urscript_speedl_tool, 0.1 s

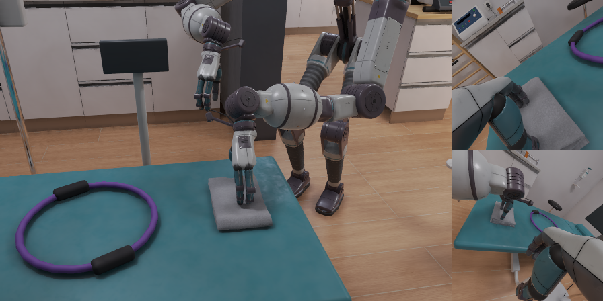R -50 530 1300, 1 100 0, -34 0 -94, 70, tips 22 13 153, 30 103 155, 6 103 155. L 49 655 933, 1 100 -4, -14 4 99, 81, tips 19 -7 153, 30 -107 155, 6 -108 154. Camera 688, 1 49 87, 100 -1 0

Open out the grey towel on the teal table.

speedl(in_tool([0.001, 0.001, 0.000, 0.00, 0.00, 0.00]), a=5) # right
rq_move(105) # right
set_thumb([0.000, 0.000, 0.000]) # right
set_index([0.000, 0.000, 0.000]) # right
set_middle([0.000, 0.000, 0.000]) # right
speedl(in_tool([-0.025, 0.018, 0.001, 0.00, 0.00, 0.00]), a=5) # left
rq_move(72) # left
set_thumb([0.000, 0.000, 0.000]) # left
set_index([0.000, 0.000, 0.000]) # left
set_middle([0.000, 0.000, 0.000]) # left
